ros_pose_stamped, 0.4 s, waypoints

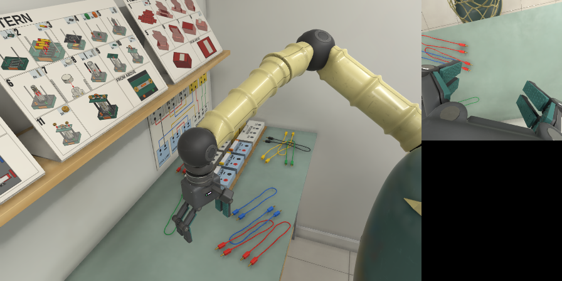R 475 303 1076, 0 0 -100, 0 100 0, 112. Base. Camera 14 616 1647, 69 -52 -51, -63 -77 -6
pose: {position: {x: 0.4747, y: 0.3035, z: 1.0764}, orientation: {x: 0.000, y: -1.000, z: 0.000, w: 0.000}}
gripper: {position: 0.1119}
base: {forward: 0.0000, left: 0.0000, turn_left: 0.000}

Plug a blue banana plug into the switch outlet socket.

pose: {position: {x: 0.4807, y: 0.2655, z: 1.0648}, orientation: {x: -0.061, y: -0.998, z: 0.000, w: 0.000}}
gripper: {position: 0.1029}
